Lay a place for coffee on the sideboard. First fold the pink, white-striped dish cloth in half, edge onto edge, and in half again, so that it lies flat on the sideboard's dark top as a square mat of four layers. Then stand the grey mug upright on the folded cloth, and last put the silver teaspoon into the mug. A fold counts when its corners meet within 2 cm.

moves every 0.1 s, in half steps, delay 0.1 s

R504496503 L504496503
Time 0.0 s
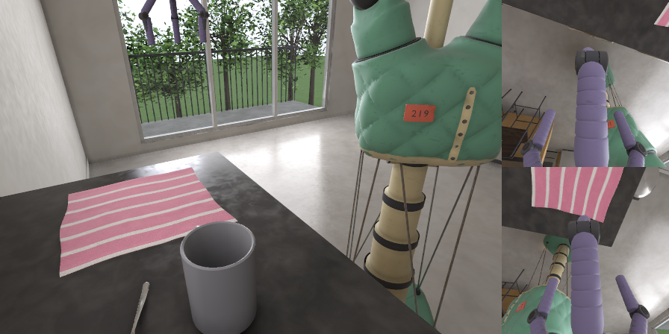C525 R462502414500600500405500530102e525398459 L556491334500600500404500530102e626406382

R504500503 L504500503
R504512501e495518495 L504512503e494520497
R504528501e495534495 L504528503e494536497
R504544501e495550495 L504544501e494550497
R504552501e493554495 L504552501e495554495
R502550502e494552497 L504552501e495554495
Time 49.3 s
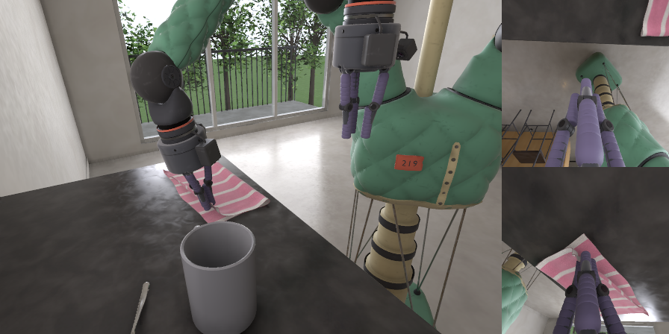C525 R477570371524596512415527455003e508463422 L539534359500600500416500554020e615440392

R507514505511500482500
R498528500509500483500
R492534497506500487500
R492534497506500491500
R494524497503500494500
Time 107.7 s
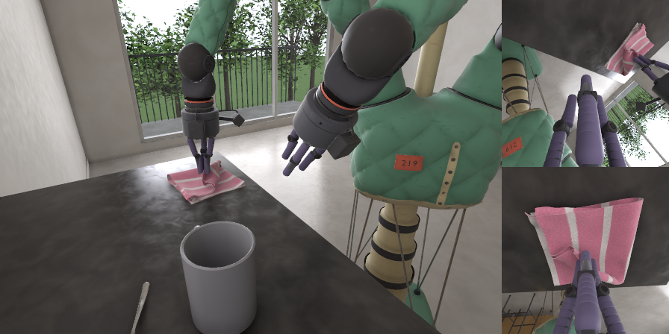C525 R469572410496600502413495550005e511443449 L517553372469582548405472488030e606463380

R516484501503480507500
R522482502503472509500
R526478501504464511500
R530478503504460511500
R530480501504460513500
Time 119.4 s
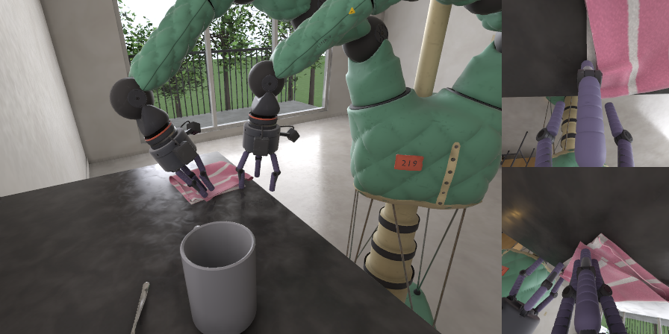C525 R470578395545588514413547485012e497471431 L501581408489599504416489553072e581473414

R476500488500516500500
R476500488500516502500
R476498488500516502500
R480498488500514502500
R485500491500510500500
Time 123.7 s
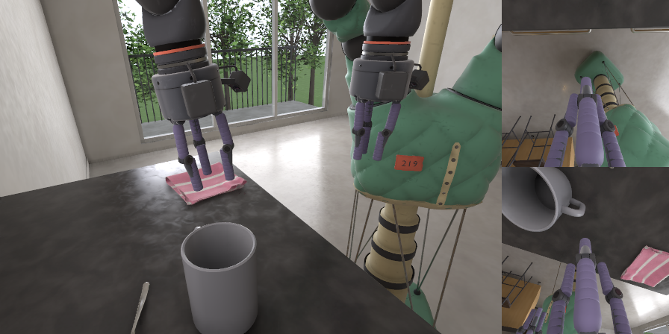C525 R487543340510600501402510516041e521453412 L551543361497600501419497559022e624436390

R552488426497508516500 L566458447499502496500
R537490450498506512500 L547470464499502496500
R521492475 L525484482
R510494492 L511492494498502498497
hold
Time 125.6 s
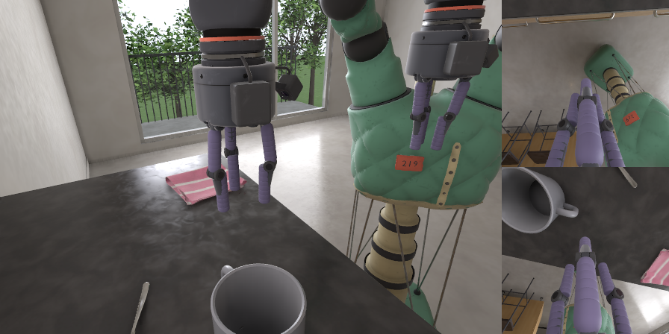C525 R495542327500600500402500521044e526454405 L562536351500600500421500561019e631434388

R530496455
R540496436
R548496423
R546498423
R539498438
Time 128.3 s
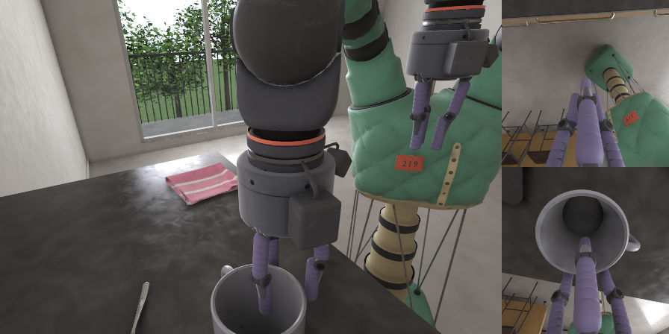C525 R506559307500600500402500521044e533476388 L562536351500600500421500561019e631433388

R504496503
hold
hold
R504496503500500500478
hold
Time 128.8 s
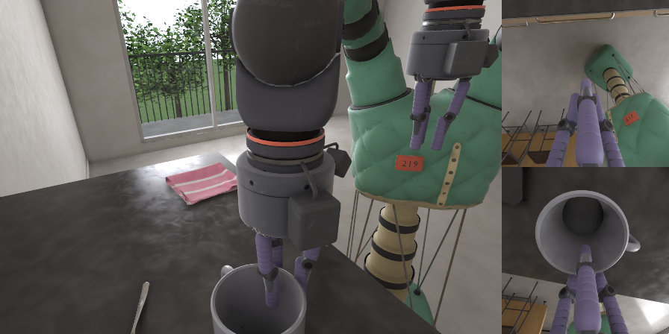C525 R506559307500600500402500521014e533476388 L562536351500600500421500561019e631433388

hold
hold
hold
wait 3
R504488503
R504478503
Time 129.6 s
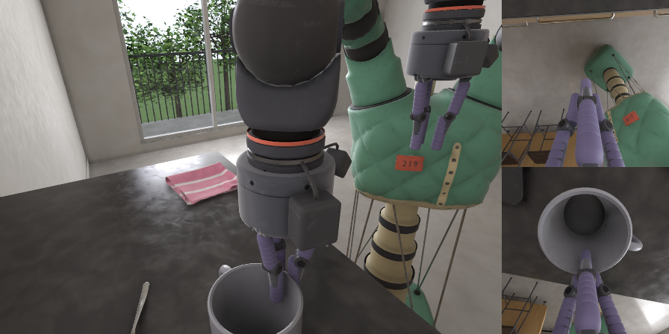C525 R506559307500600500402500521007e533476388 L562536351500600500421500561019e631434388

R504458503
R502442502
R502432502
R504430503
R504442501
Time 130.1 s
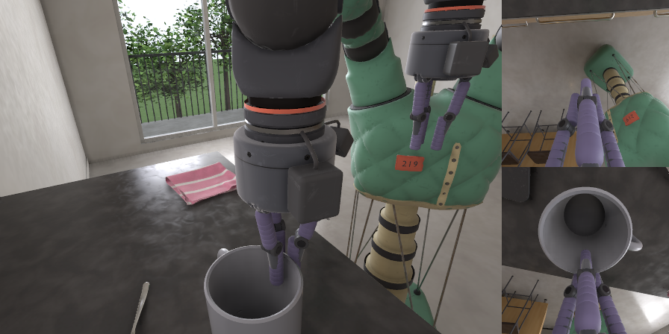C525 R506551307501600500402501521007e534472389 L562536351500600500421500561019e631433388

R504456503
R502476502
R502486502
R502492502498500502500
R504494503
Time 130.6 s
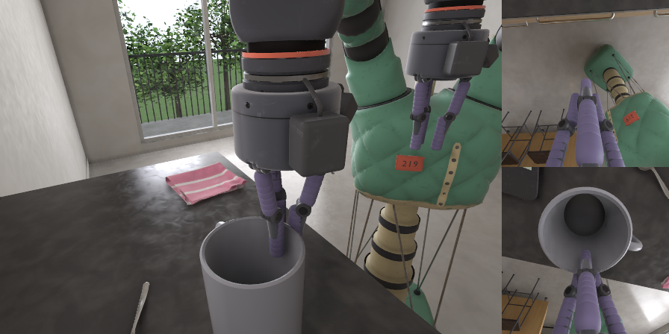C525 R506544307501600500402501521007e534471389 L562536351500600500421500561019e631433388

hold
hold
R504494503500500502500
hold
R502494511
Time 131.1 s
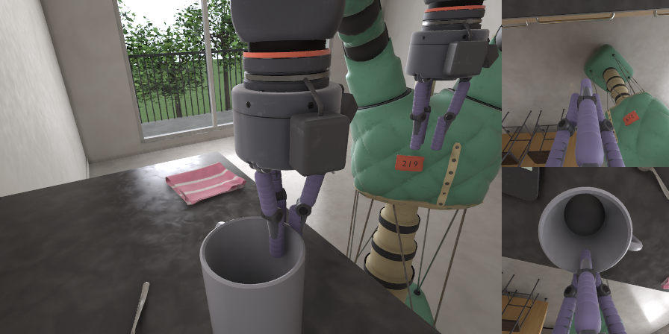C525 R506544307500600500402500521007e534470390 L562536351500600500421500561019e631433388

R498492524
R489492549
R480492578
R474492605
R471490621
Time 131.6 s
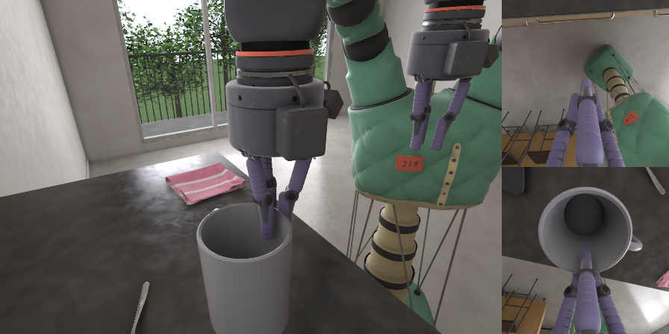C525 R503545316500600500402500521007e532462395 L562536351500600500421500561019e631433388

R470490627
R469492629
R469492629
R469492629
R469492629
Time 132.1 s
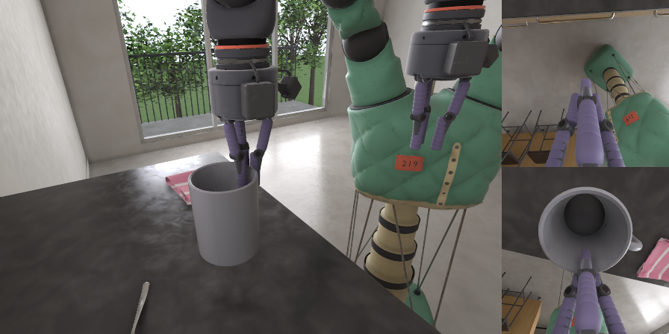C525 R495544346500600499402500521007e524442419 L562536351500600500421500561019e631434388

R467492628
R467492628
R467490628
R469490629
R469492629
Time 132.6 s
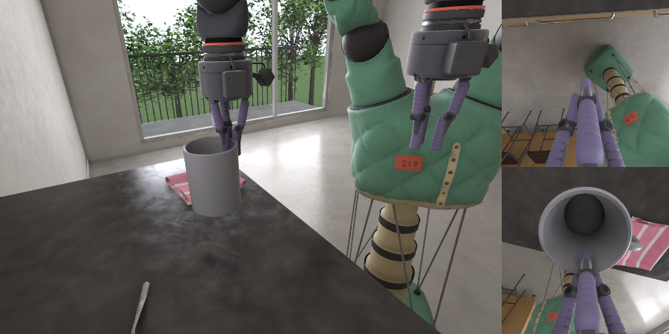C525 R488543374500600499402500521007e523433438 L562536351500600500421500561019e631434388

R469492629
R468492626
R468492626
R468492626
R471498619
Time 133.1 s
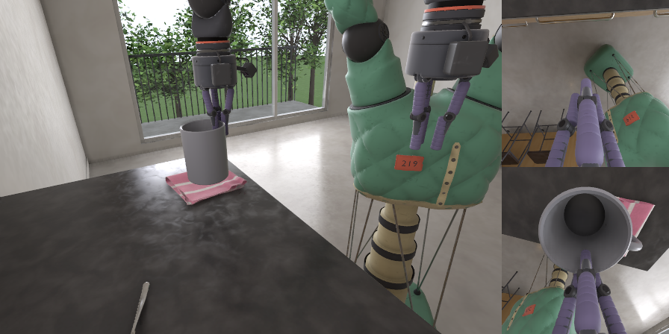C525 R481543401500600499402500521007e525427455 L562536351500600500421500561019e631434388

R474506601
R483522576
R490538545
R498548522
R501548508
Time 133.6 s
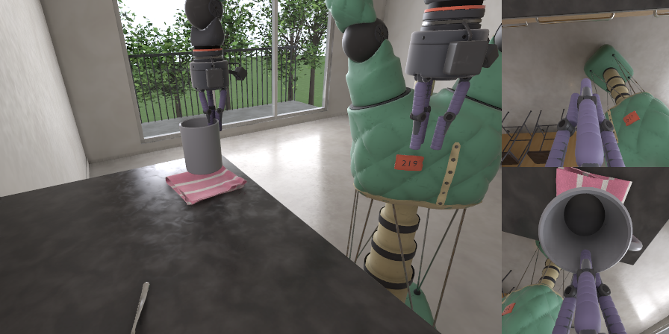C525 R477550417500600500402500521007e524428459 L562536351500600500421500561019e631434388

R501542504
R502532502
R502520500
R502512500
R504506501500500500513
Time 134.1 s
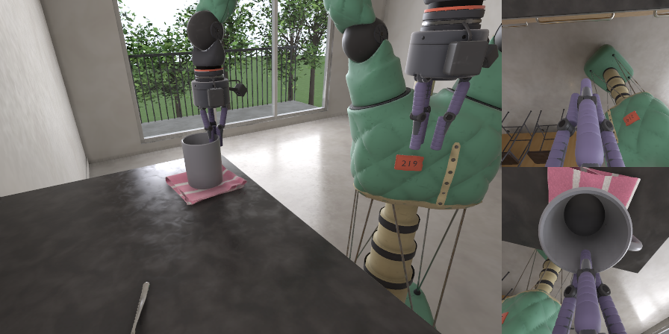C525 R476557417500600500402500521007e520431457 L562536351500600500421500561019e631434388

hold
hold
R504496503
hold
hold
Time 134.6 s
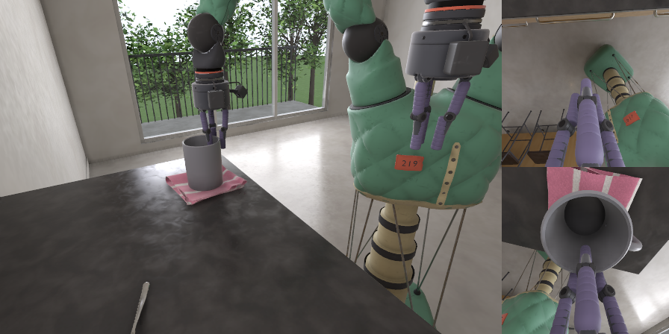C525 R476558417500600500402500521020e519431457 L562536351500600500421500561019e631434388

R502498502500500502520
hold
hold
R504496501
hold
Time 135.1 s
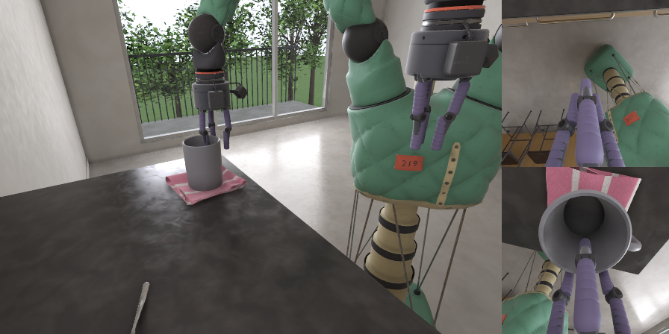C525 R476558417500600500402500521040e519431457 L562536351500600500421500561019e631434388

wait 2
R502486500
R502474502
R502454502
R504440501
R502430490498502498500
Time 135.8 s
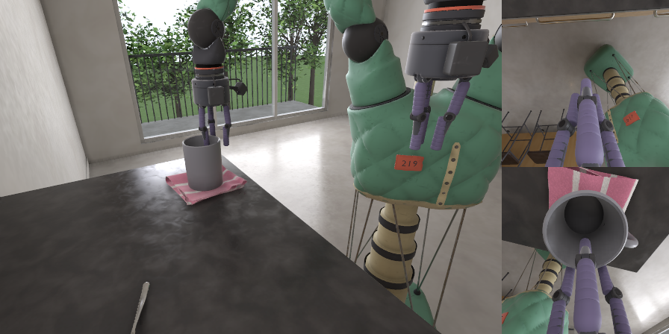C525 R476554417499600500402499521040e522429459 L562536351500600500421500561019e631434388

R500430478497506495497
R494442450493514493500
R491458423490522490496
R486472394486528487500
R484482380482532485500
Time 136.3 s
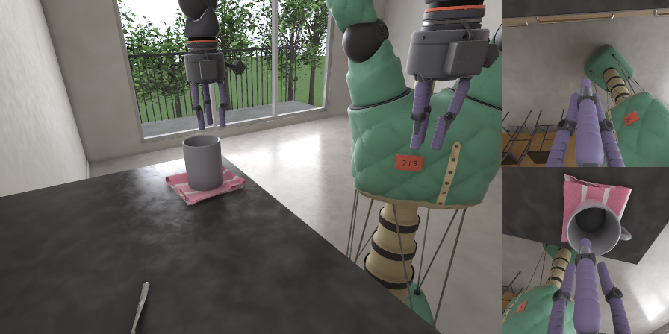C525 R475542407504600496405505530037e523428457 L562536351500600500421500561019e631434388

R484488371480534484500
R484494371481536482497
R483502375481538482500
R484514383481538482500
R485526390480538484500
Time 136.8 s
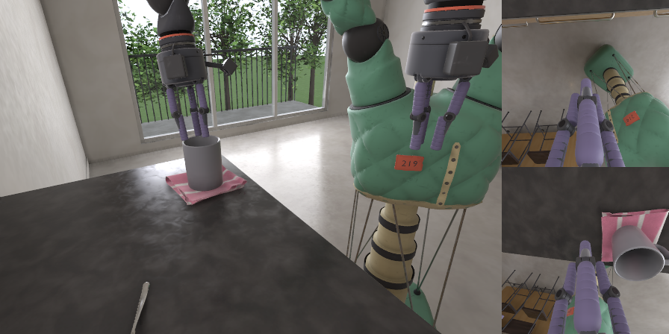C525 R471541380513597481417522552033e515437444 L562536351500600500421500561019e631434388

R486534396480538484500
R487538398478538484500
R487540398478538484500
R485542400478538484500
R485542400480540484497
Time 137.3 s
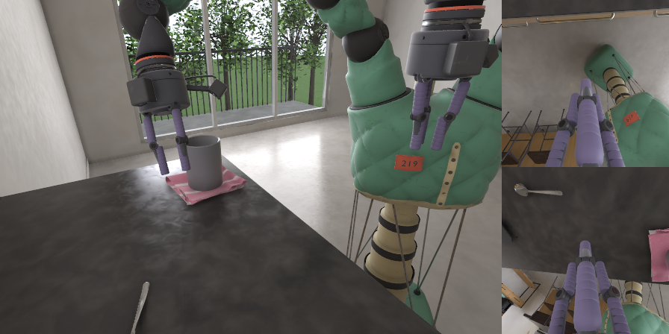C525 R467548359517592465436538567033e509447435 L562536351500600500421500561019e631434388

R485540400480540484500
R485540400480540484500
R485540400478538484500
R485540402478538484500
R484538406480538484500
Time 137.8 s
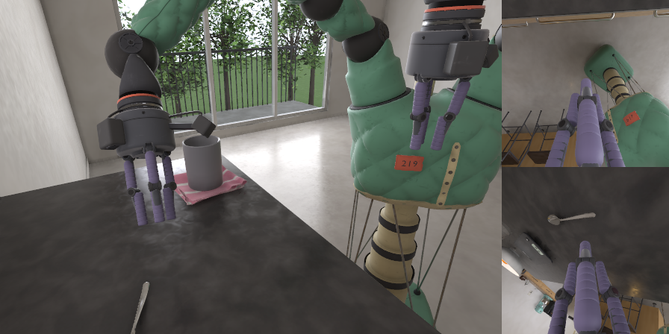C525 R463558334516583446466556576030e504465423 L562536351500600500421500561019e631433388

R485534412482536485500
R490526431486528489500
R492518452489520492500
R496508477492512497500
hold
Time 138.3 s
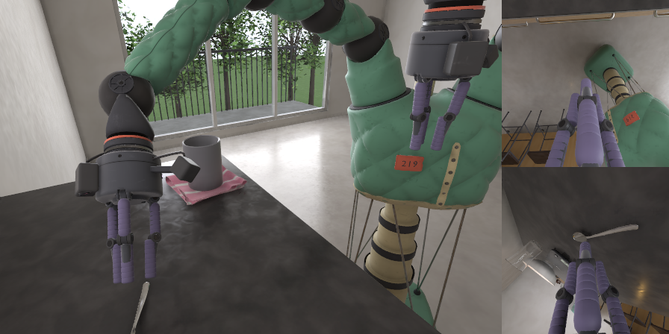C525 R460565318511575435488566574030e504476416 L562536351500600500421500561019e631433388

hold
hold
hold
R502508500
R502518500
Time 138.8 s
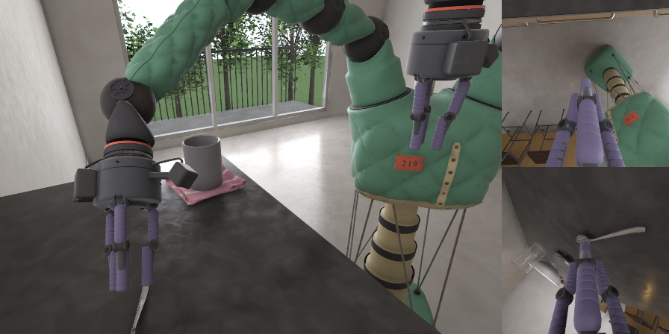C525 R460566317510574434489567573030e504476416 L562536351500600500421500561019e631433388

R502534500
R502542500
R502542502
R504534503
R504522503
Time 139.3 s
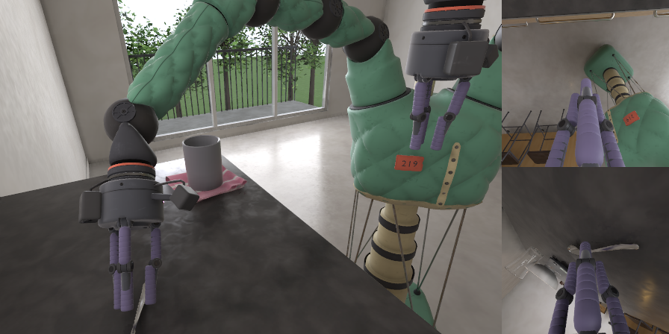C525 R460574317510574434489567574030e503482414 L562536351500600500421500561019e631433388

R504512501500502500491
R504506503
R502502502500500502482
R501500504
R501500504500500500480
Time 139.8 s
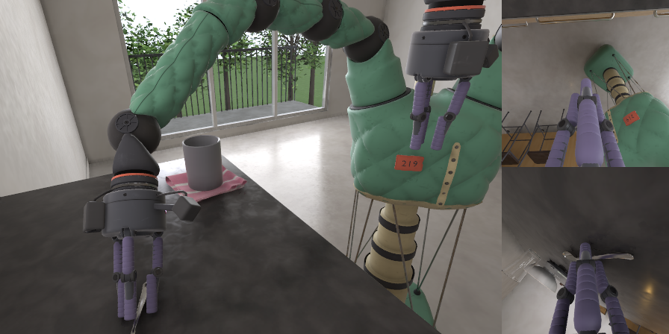C525 R460578317509574434489567574014e503485414 L562536351500600500421500561019e631433388

R501498506
R503498507500500500497
hold
hold
hold
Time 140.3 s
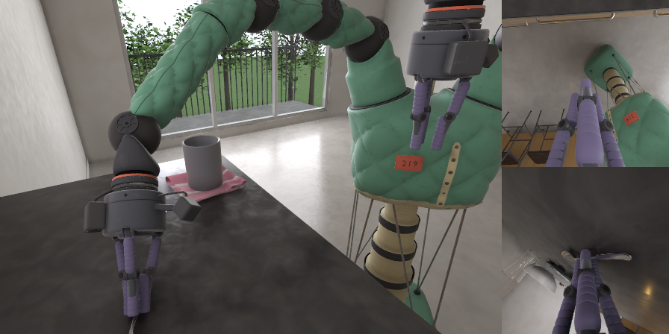C525 R459578318509574434489567574008e502485414 L562536351500600500421500561019e631433388

hold
hold
hold
hold
hold
hold
hold
hold
hold
hold
hold
hold
hold
hold
hold
hold
hold
hold
hold
hold
hold
hold
hold
hold
hold
hold
hold
hold
hold
hold
hold
hold
hold
hold
hold
hold
hold
hold
hold
hold
hold
hold
hold
hold
hold
hold
R504498501500500500492
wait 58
R504490503
R504478503
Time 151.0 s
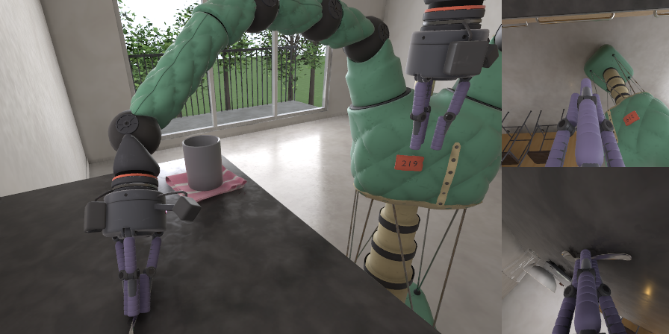C525 R459578318509574434489567573008e502485414 L562536351500600500421500561019e631434388

R504458501
R504438503
R504426511504500501500
R504420523508502501500
R506420546518502501500
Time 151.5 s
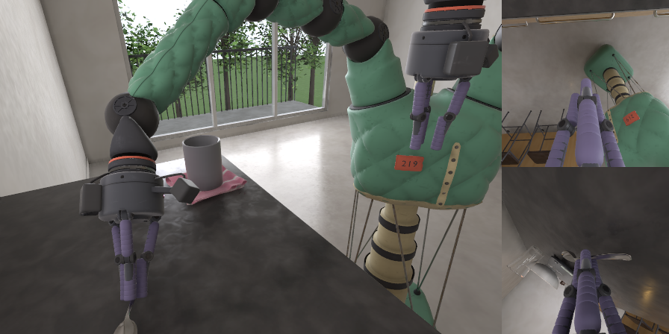C525 R460568319509575434489566574008e504475417 L562536351500600500421500561019e631433388

R508424568528504501500
R511426589536504502500
R513428602542504501500
R512430608544504502500
R511430610546506502500
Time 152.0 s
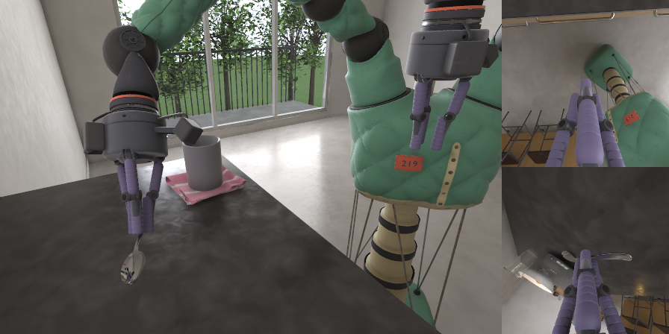C525 R461552335506588452491548587008e508456425 L562536351500600500421500561019e631434388

R511430612546506502500
R513430612546506502500
R512436616546506502500
R514444618546506502500
R513454624546506502500
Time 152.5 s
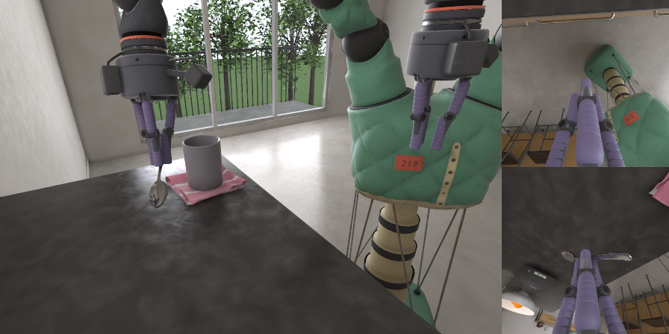C525 R463540356504598480494520598008e513446431 L562536351500600500421500561019e631434388

R514464628546506502500
R515470633546506502500
R515472635546506502500
R515472635546506502500
R515472633546506502500
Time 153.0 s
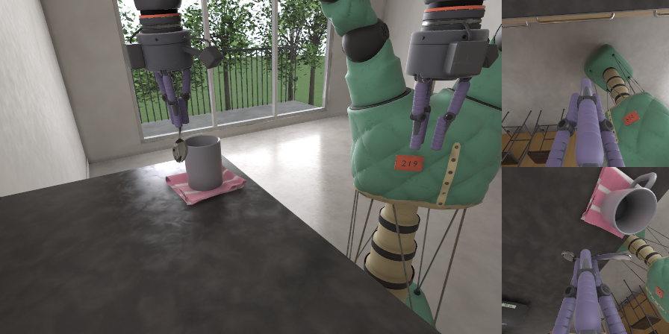C525 R466532386502599516499484599008e518437440 L562536351500600500421500561019e631434388

R516472629544504502500
R514474618540504501500
R512478593532504502500
R509484566524504500500
R508490538514502500500
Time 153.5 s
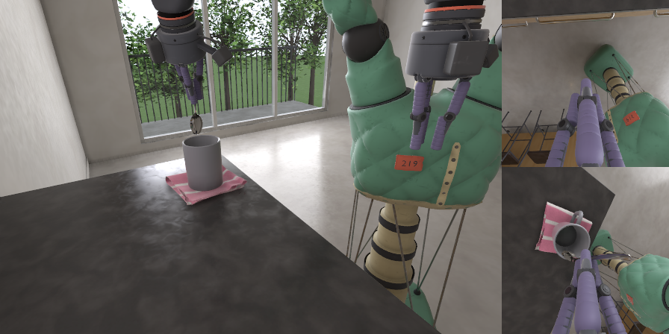C525 R468527409501591541502459591008e520433444 L562536351500600500421500561019e631434388

hold
hold
hold
hold
hold
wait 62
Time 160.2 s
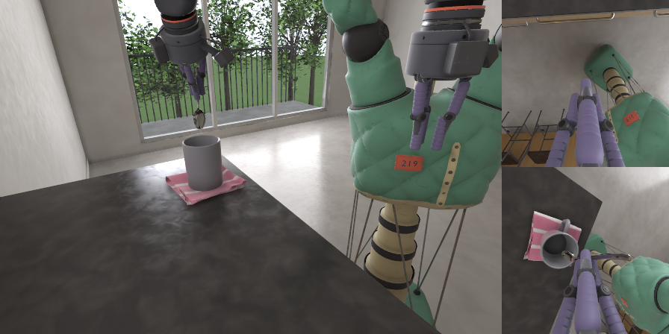C525 R469526414502588547503453588008e520433445 L562536351500600500421500561019e631434388

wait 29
R502504500
R502516500
R502534500
R502550500
R502564500
R502570498
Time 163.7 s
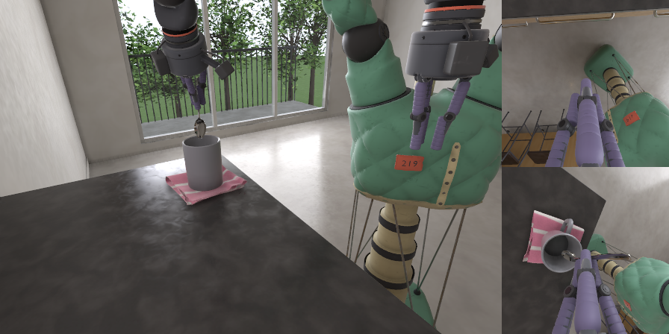C525 R469535413502588547503453588008e517436443 L562536351500600500421500561019e631434388

R503574496
R503574494
R503568494
R503562494
R503550496
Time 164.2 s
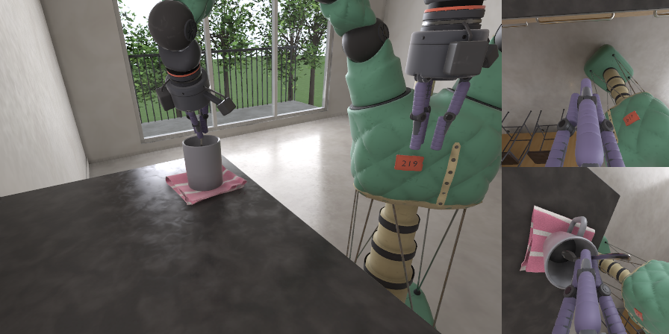C525 R469551412502588547503453588008e512444438 L562536351500600500421500561019e631434388

R503538496
R502524498
R504516499500500500510
R502506500500500500503
R502500500500500500514
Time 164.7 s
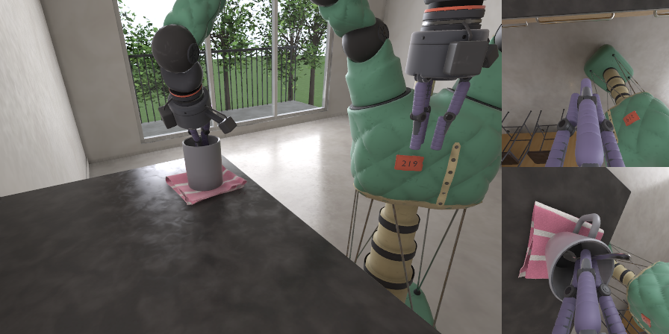C525 R469557411502588547503453588008e510447436 L562536351500600500421500561019e631434388

hold
hold
hold
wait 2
R502490498
R503482494
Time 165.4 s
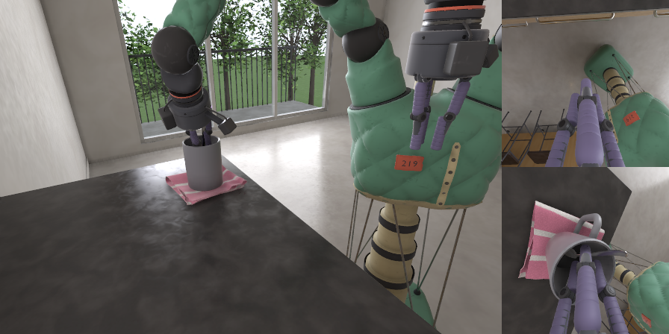C525 R469557411502588547503453588022e510448436 L562536351500600500421500561019e631434388

R502468486
R503456480
R502442476
R501430472500500500504
R501414470
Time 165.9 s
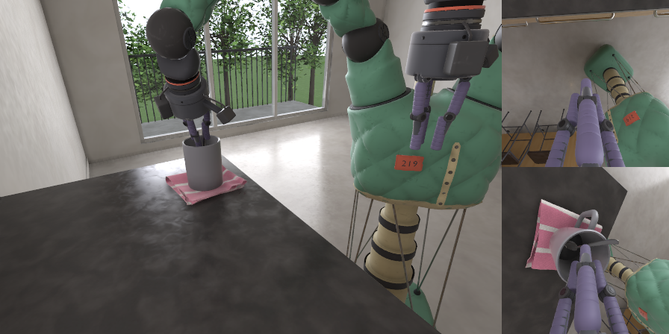C525 R469550407502588547503453588022e512445435 L562536351500600500421500561019e631434388

R502404468500500500507
R502398468
R501402470500500500508
R502420476
R503442484
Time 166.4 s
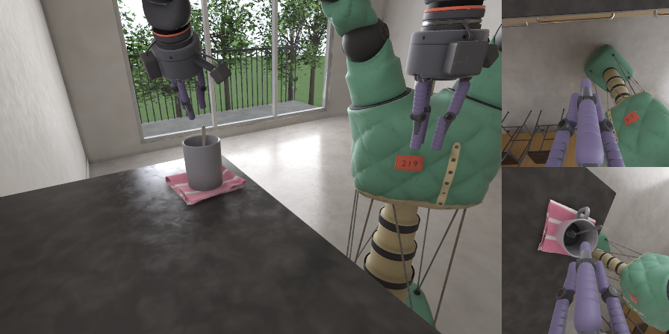C525 R468528400502588547503453588030e517440435 L562536351500600500421500561019e631434388

R503468492
R502484498
hold
hold
hold
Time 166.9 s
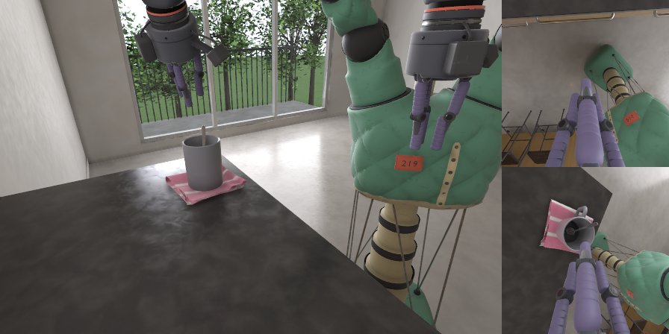C525 R468525399502588547503453588030e518439435 L562536351500600500421500561019e631434388

hold
hold
hold
hold
hold
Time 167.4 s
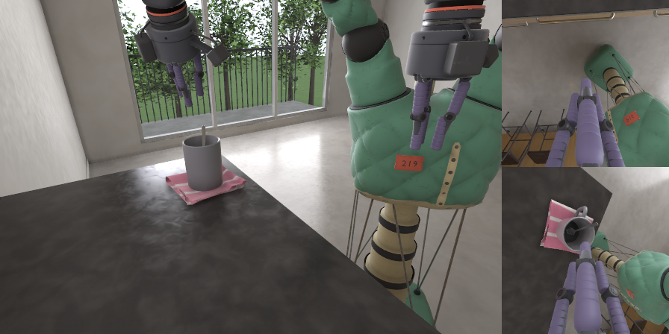C525 R468525399502588547503453588030e518439435 L562536351500600500421500561019e631434388

hold
